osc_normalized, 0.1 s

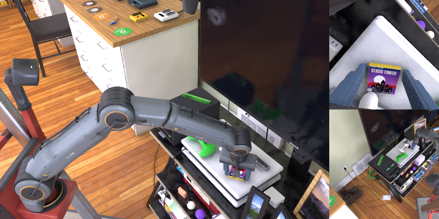R 797 275 678, 4 26 -96, -98 18 1, 72. Camera 745 -545 1695, -21 74 -64, 97 22 -6

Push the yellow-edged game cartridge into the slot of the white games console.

[0.000, 0.000, 0.000, 0.000, 0.000, 0.000, -0.12]
